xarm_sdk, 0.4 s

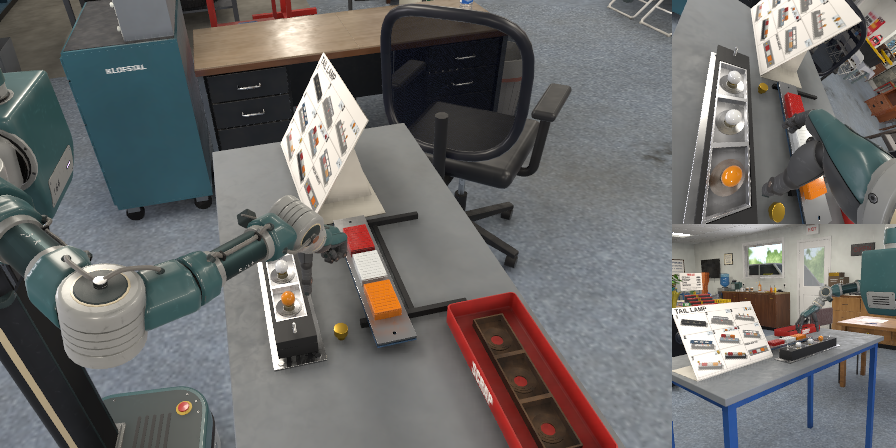R 562 -104 98, -1 -1 -100, 45 89 -1, 92, tips 15 -7 125, 24 100 126, 7 100 125, -10 41 66, -21 39 59. Base. Camera 548 -891 828, 5 78 -62, 99 -11 -5
arm.set_servo_cartesian([562.0, -103.8, 97.5, -179.2, -0.1, 153.2])
arm.set_gripper_position(813)
arm.move_thumb(15.0, -6.5, 124.5)
arm.move_index(23.8, 100.4, 125.6)
arm.move_middle(6.5, 100.1, 125.3)
arm.move_ring(-9.9, 40.7, 65.8)
arm.move_little(-21.1, 39.4, 59.2)
base.move(0.0, 0.0, 0.0)

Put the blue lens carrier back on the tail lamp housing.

arm.set_servo_cartesian([636.5, -68.1, 93.9, -179.9, 0.3, 114.5])
arm.set_gripper_position(814)
arm.move_thumb(15.1, -6.5, 124.6)
arm.move_index(23.5, 100.8, 125.6)
arm.move_middle(6.6, 100.6, 125.3)
arm.move_ring(-9.9, 40.7, 65.4)
arm.move_little(-20.8, 39.4, 59.2)
base.move(0.1, 0.0, 0.0)
